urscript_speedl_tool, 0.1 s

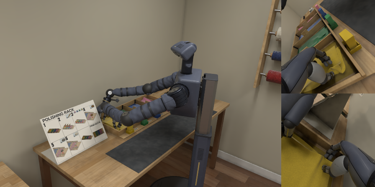R -276 976 1809, 0 100 0, -64 0 -77, 22, tips 15 28 125, 23 65 125, 7 66 125, -10 40 66, -21 39 60. L -146 976 1701, 0 100 -1, -64 0 -77, 22, tips 15 -28 124, 24 -65 126, 6 -66 125, -10 -40 66, -21 -39 60. Base. Camera 1009, 1 38 93, 100 -4 0

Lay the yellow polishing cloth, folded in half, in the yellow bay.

speedl(in_tool([-0.003, -0.001, -0.070, 0.00, 0.00, 0.00]), a=5) # right
rq_move(195) # right
set_thumb([0.000, 0.000, 0.000]) # right
set_index([0.000, 0.000, 0.000]) # right
set_middle([0.000, 0.000, 0.000]) # right
set_ring([0.000, 0.000, 0.000]) # right
set_little([0.000, 0.000, 0.000]) # right
speedl(in_tool([0.000, 0.001, -0.060, 0.00, 0.00, 0.00]), a=5) # left
rq_move(196) # left
set_thumb([0.000, 0.000, 0.000]) # left
set_index([0.000, 0.000, 0.000]) # left
set_middle([0.000, 0.000, 0.000]) # left
set_ring([0.000, 0.000, 0.000]) # left
set_little([0.000, 0.000, 0.000]) # left
set_base([0.000, 0.000, 0.00])
